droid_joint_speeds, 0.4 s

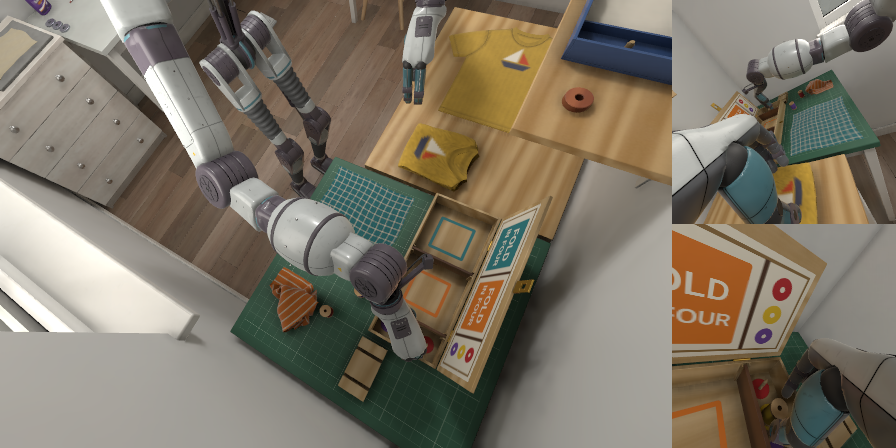R joints 57 24 -19 66 6 -74 43, 898 -415 861, 0 0 -100, 81 -58 0, 20, tips 22 30 153, 23 86 155, 9 54 92. L joints 51 46 -40 124 64 -70 -3, 564 82 1003, 4 -8 -100, -50 86 -9, 56, tips 21 -20 153, 30 -96 155, 6 -96 154. Torso joints 525. Base. Camera 878 -437 1666, -34 16 -93, 76 62 -17

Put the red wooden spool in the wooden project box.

[-0.05, 0.07, 0.07, 0.28, 0.00, -0.25, 0.04, 0.83, 0.000, 0.000, 0.000, 0.000, 0.000, 0.000, 0.000, 0.000, 0.000, 0.00, 0.00, 0.00, 0.00, 0.00, 0.00, 0.00, 0.53, 0.000, 0.000, 0.000, 0.000, 0.000, 0.000, 0.000, 0.000, 0.000, 0.000, 0.000, 0.000, 0.000]
